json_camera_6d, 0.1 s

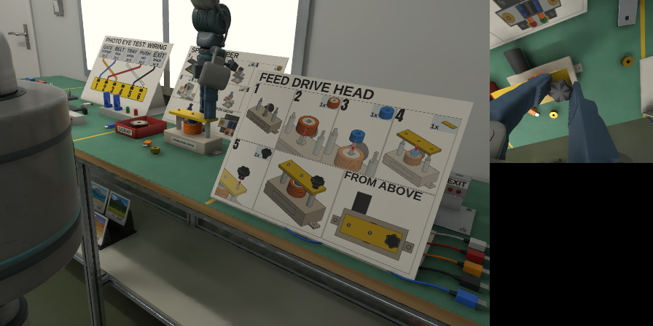R -99 -137 1002, -6 93 37, 33 37 -87, 34. Base. Camera 364, 6 -93 -37
{"arm": {"position": [-0.099, -0.137, 1.002], "rotation": [0.942, -0.071, 0.328, 0.330, 0.368, -0.869], "gripper": 0.034}, "base": [0.000, 0.000, 0.000]}

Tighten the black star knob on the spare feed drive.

{"arm": {"position": [-0.100, -0.136, 1.001], "rotation": [0.963, -0.045, 0.266, 0.264, 0.372, -0.890], "gripper": 0.028}, "base": [0.000, 0.000, 0.000]}
